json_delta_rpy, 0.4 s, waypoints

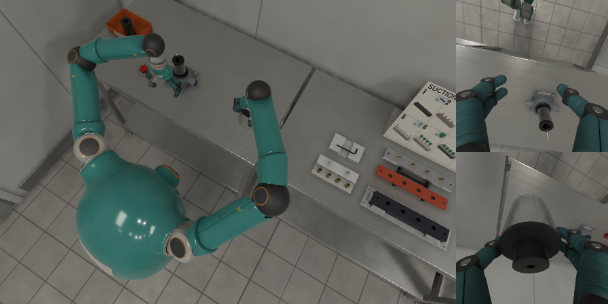R 530 -87 1208, 29 20 -94, -56 83 1, 78, tips 0 -51 145, 12 45 147, -12 44 147. L 407 245 1150, 0 0 -100, -32 95 0, 81, tips 0 50 145, 12 -49 147, -12 -49 146. Base. Camera 42 -342 2088, 31 22 -92, 65 -76 4

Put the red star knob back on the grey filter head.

{"right": {"position": {"x": -0.2, "y": 0.2, "z": 0.7}, "grip": 0.51, "thumb": {"thumb_x": 0.0, "thumb_y": 41.0, "thumb_z": -7.0}, "index": {"index_x": 0.0, "index_y": -34.0, "index_z": -7.9}, "middle": {"middle_x": 0.0, "middle_y": -34.0, "middle_z": -8.0}}, "left": {"position": {"x": 0.0, "y": 0.2, "z": 0.1}, "thumb": {"thumb_x": 0.0, "thumb_y": 0.3, "thumb_z": 0.0}, "index": {"index_x": 0.0, "index_y": -0.5, "index_z": -0.3}, "middle": {"middle_x": 0.0, "middle_y": -0.8, "middle_z": 0.0}}, "base": {"forward": 7.6, "left": 71.1, "turn_left": -1.7}}
